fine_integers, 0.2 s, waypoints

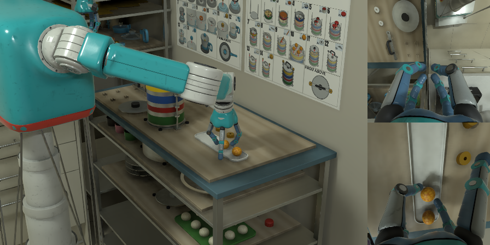R 496 -307 40, 15 12 -98, 66 -75 1, 34, tips 0 -24 123, 96 0 109, 0 24 123, -92 0 112. L 366 327 302, 0 1 -100, -78 -63 -1, 17, tips 0 15 123, 16 0 123, 0 -15 123, -15 0 123. Base. Camera -493 -1446 750, 54 74 -39, 80 -60 -2
49617,-30695,4039,-28696,-10877,-2868,3435,0,-2396,12334,9610,0,10871,0,2379,12309,-9213,0,11210,36608,32726,30222,-28300,13472,47,1728,0,1527,12309,1555,0,12312,0,-1541,12275,-1511,0,12319,0,0,0

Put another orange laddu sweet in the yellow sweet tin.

49600,-30721,4039,-28695,-10873,-2870,2509,0,-1896,12334,9554,0,10877,0,1879,12309,-9603,0,10819,36629,32726,30212,-28300,13473,51,1723,0,1458,12233,1554,0,12368,0,-1573,12289,-1542,0,12332,0,0,-1
